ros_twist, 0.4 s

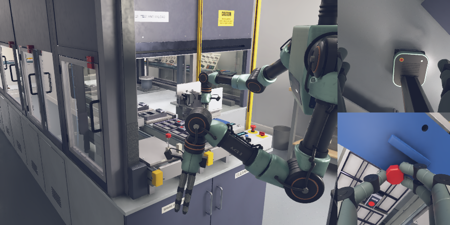R 494 -625 287, 0 0 -100, 0 100 0, 17, tips 0 -18 145, 12 16 146, -12 17 146. L 428 230 310, 13 1 -99, 2 -100 0, 126, tips 0 75 145, 12 -74 147, -12 -74 147. Base. Camera 278 989 798, 25 -92 -29, -97 -26 0

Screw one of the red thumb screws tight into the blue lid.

right_twist: {linear: {x: -0.003, y: 0.001, z: 0.001}, angular: {x: -0.02, y: -0.01, z: -1.97}}
right_gripper: {position: 0.002}
right_thumb: {thumb_x: 0.000, thumb_y: 0.003, thumb_z: -0.001}
right_index: {index_x: 0.000, index_y: -0.005, index_z: -0.003}
right_middle: {middle_x: 0.000, middle_y: -0.003, middle_z: -0.003}
left_twist: {linear: {x: 0.000, y: 0.000, z: 0.000}, angular: {x: 0.00, y: 0.00, z: 0.00}}
left_gripper: {position: 0.126}
left_thumb: {thumb_x: 0.000, thumb_y: 0.000, thumb_z: 0.000}
left_index: {index_x: 0.000, index_y: 0.000, index_z: 0.000}
left_middle: {middle_x: 0.000, middle_y: 0.000, middle_z: 0.000}
cmd_vel: {linear: {x: 0.000, y: 0.000}, angular: {z: 0.000}}
